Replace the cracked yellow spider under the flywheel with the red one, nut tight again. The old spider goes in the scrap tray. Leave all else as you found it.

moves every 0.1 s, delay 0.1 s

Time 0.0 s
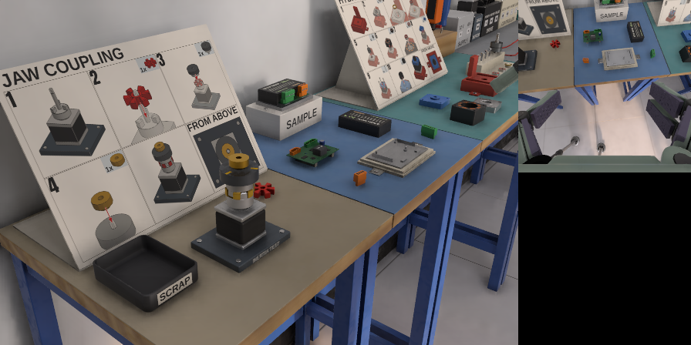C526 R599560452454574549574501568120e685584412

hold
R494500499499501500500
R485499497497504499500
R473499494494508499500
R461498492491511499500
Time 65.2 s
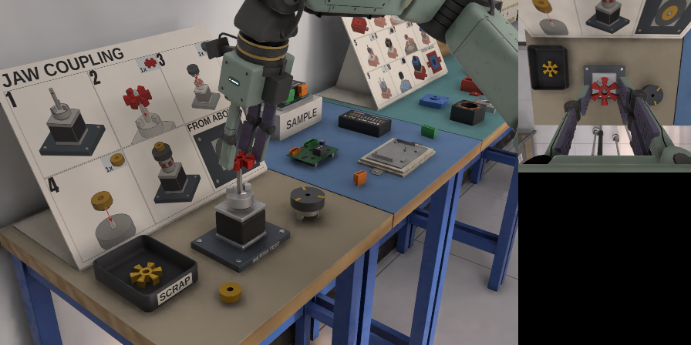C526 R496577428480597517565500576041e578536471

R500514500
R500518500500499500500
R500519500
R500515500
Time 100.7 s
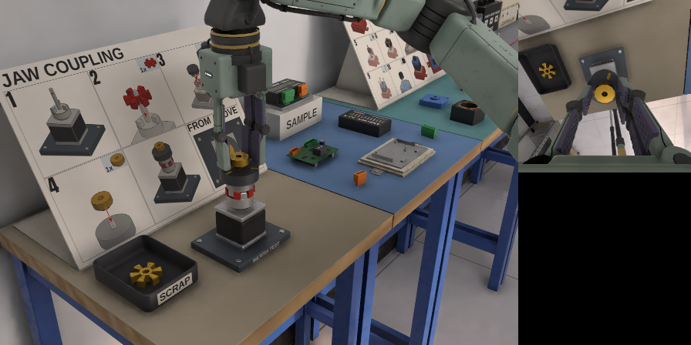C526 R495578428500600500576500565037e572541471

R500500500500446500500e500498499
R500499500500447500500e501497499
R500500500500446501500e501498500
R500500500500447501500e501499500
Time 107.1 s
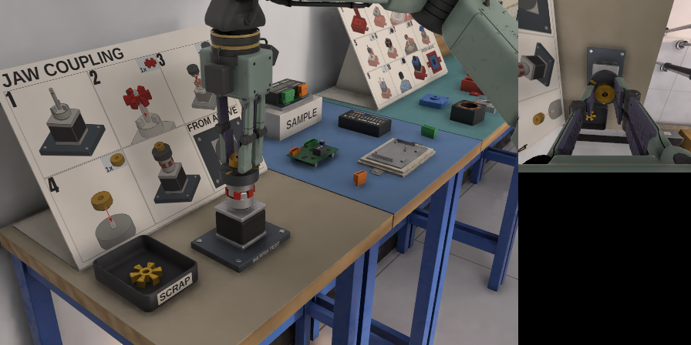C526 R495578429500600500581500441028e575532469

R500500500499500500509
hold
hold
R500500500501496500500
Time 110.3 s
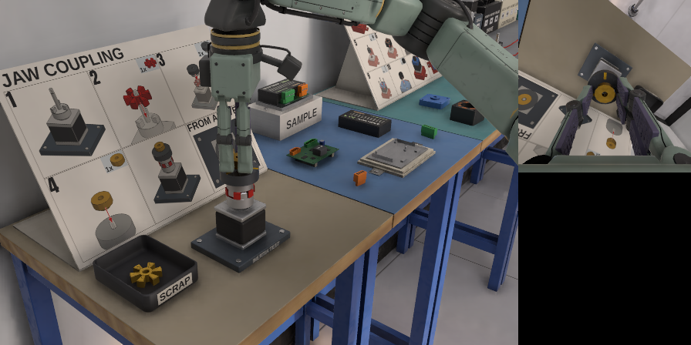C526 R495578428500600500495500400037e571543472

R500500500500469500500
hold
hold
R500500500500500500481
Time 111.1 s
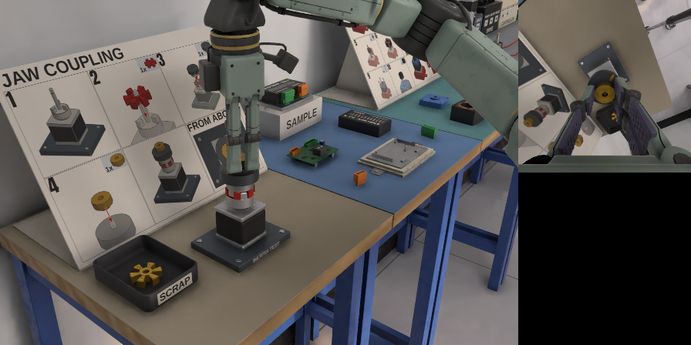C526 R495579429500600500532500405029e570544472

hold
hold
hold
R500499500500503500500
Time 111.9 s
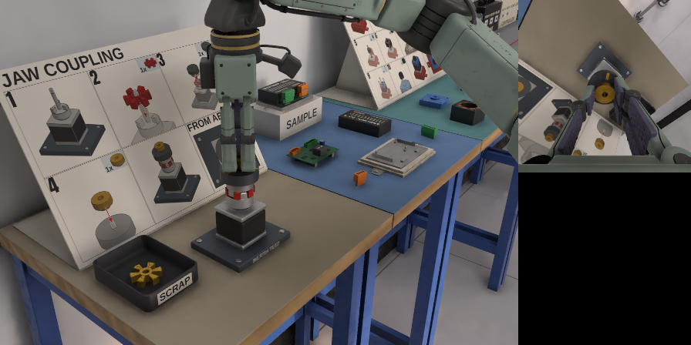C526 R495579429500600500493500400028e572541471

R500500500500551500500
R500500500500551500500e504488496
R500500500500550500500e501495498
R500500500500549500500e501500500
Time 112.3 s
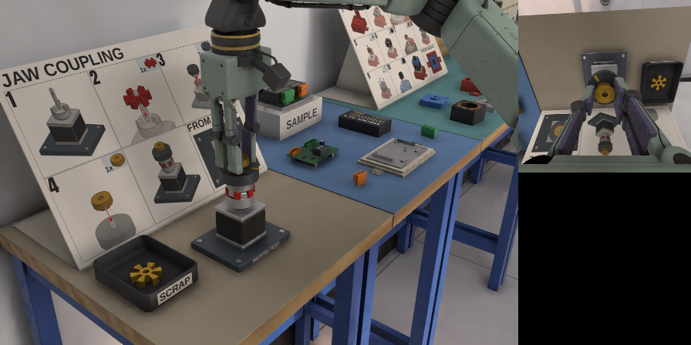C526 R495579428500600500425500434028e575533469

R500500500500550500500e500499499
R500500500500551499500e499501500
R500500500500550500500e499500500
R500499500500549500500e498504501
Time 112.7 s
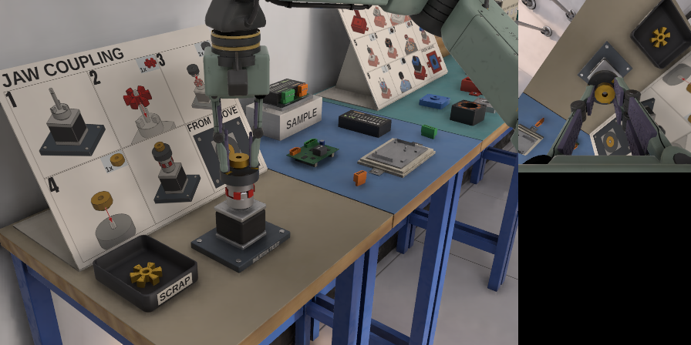C526 R495579428500600500400500504028e575533469

R500499501500551499500e499500500
R500499501500550499500e499502501
R500500501500550500500e500498499
R500500501500550500500e499501500
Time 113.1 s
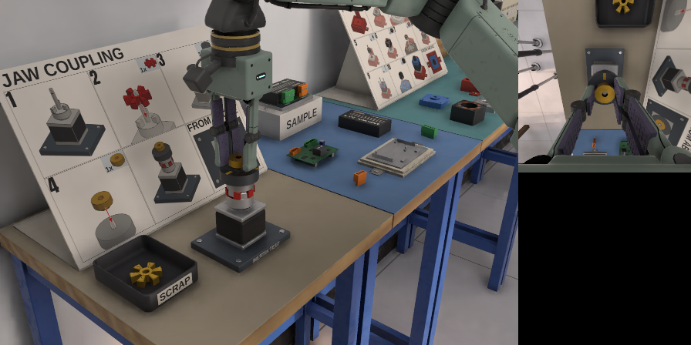C526 R495579428500600500430500572028e575534469

R500500501500551499500e500498499
R500499501500551500500e499501500
R500499501500551500500e501499500
R500499501500551500500e499502501
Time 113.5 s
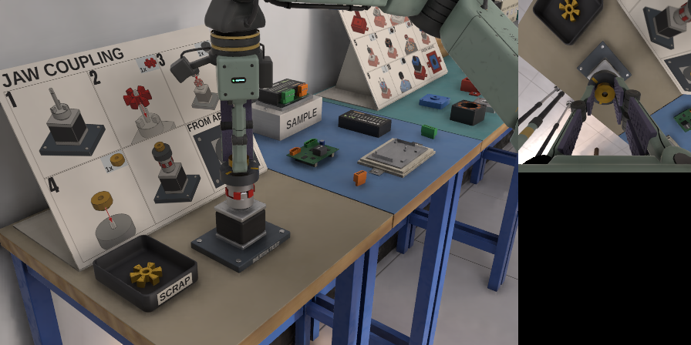C526 R495579428500600500500500600028e575533469

R500499501500550500500e501499500
R500499501500551500500e500501500
R501500500500550500500e501498499
R501499500500550500500e500501501
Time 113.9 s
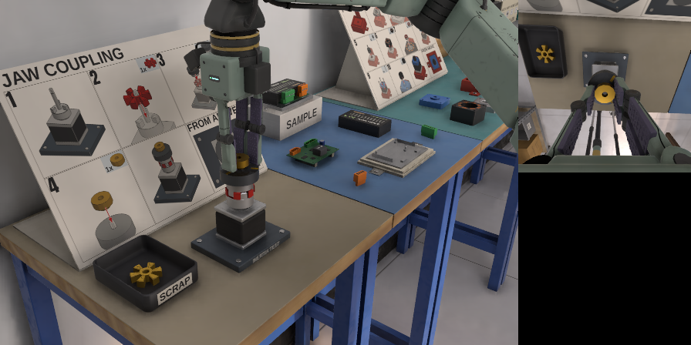C526 R495579428500600500569500572028e575534469

R501499500500550500500e501498500
R501499500500548500500e500502501
R501499500500541500500
R500499500500531500500e502495498
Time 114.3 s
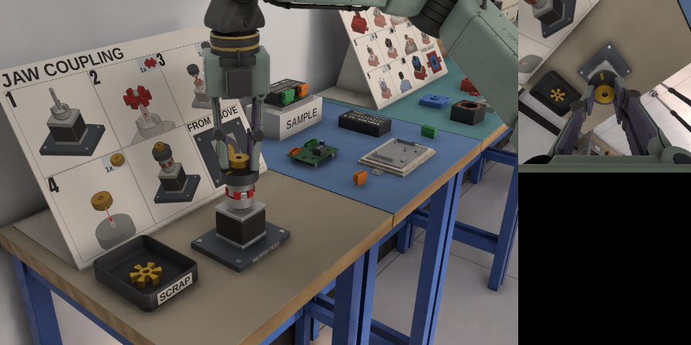C526 R495579428500600500600500508028e574534469

R500499500500519500500
hold
hold
hold
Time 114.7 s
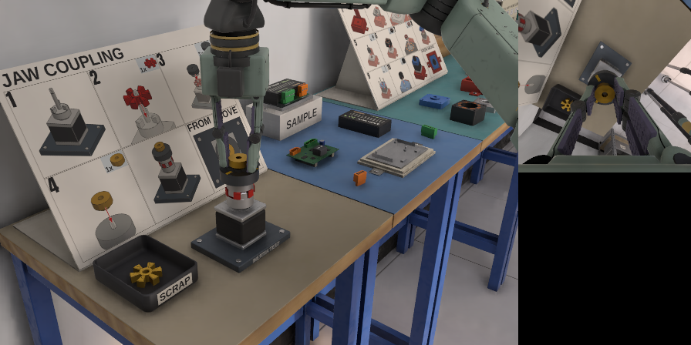C526 R495579429500600500599500486028e575532469

hold
hold
R500498500
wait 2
R500498499500514500500e499503501
R500498499500525500500e498506502
R500498500500519501500
R500498500500507501500
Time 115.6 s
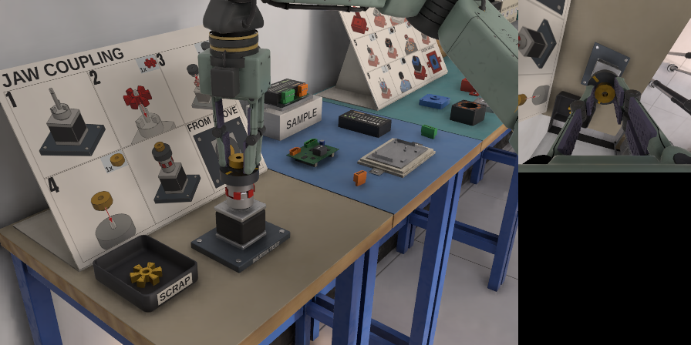C526 R495579428501600500594499466028e574534469

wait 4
R501497500
hold
hold
R501497500500501500522
hold
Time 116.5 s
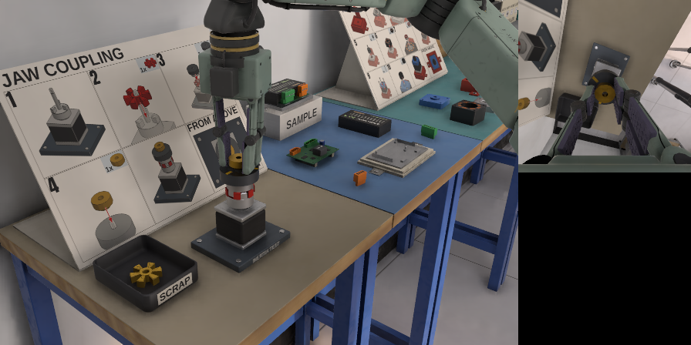C526 R495579428500600500593500464028e574534469

hold
hold
hold
hold
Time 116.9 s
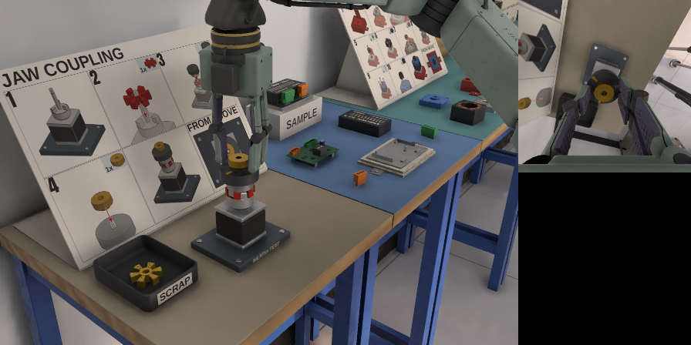C526 R495578428500600500593500463047e575533469

R500495500
R500485500
R504476499501498502520
R512469496503494505500
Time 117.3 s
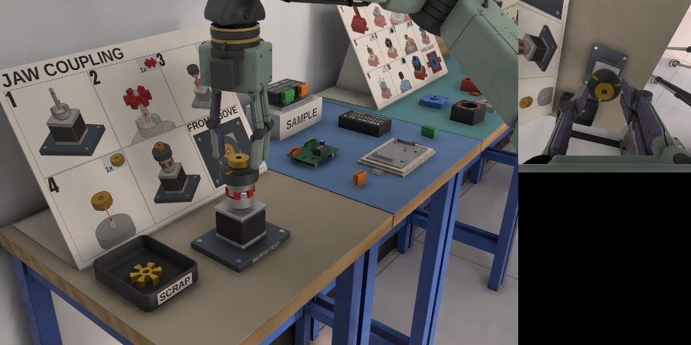C526 R495575428500600500593500463050e575532468

R520471493505490507500e521491501
R525477490506488509500e526496504
R528482490506487510500e530500506
R529483490506486511500e530503505
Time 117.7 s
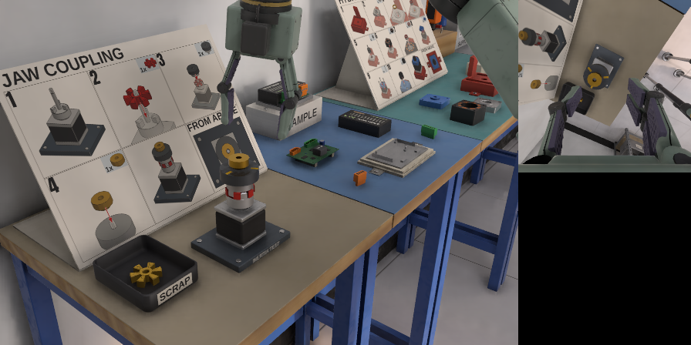C526 R503563425489599506596512476070e584528469

R525484491505487509500e526505505
R520488492504490507500e518506504
R513492495503494505500
R505497498501497502500
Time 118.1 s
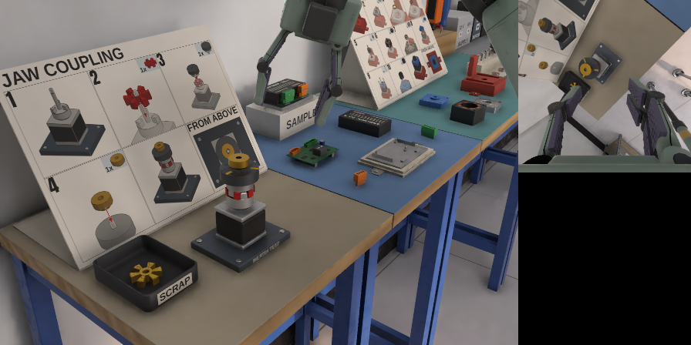C526 R514556421473596511596528496070e595530471

hold
hold
hold
hold
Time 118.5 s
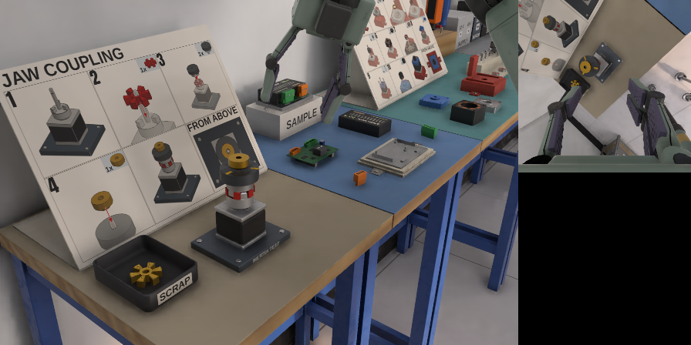C526 R516556421471595511596530499070e596530471

hold
R500501500
hold
R500501500
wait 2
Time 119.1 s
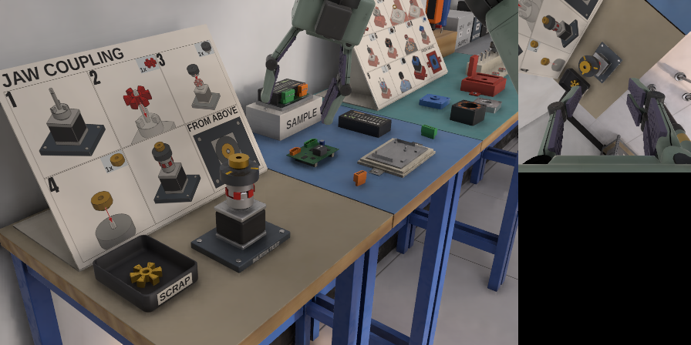C526 R516556421471595511596529499070e596531471

hold
hold
hold
hold
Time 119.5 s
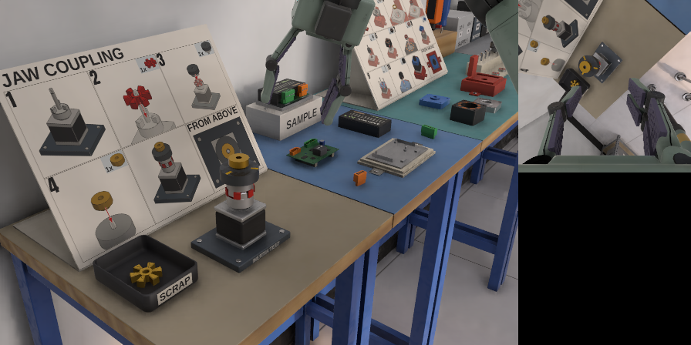C526 R516556421471595511596529499070e596531471

hold
hold
hold
hold
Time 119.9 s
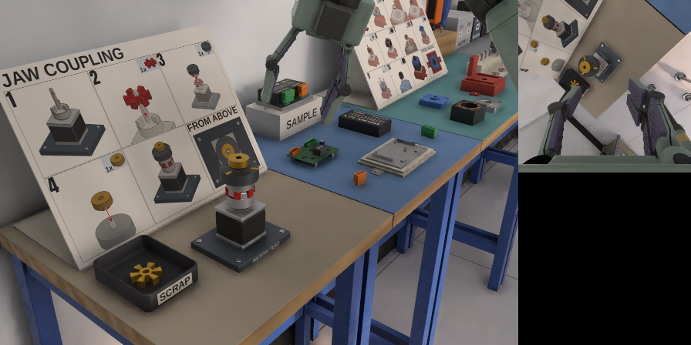C526 R516556421471595511596529499070e596531471

done
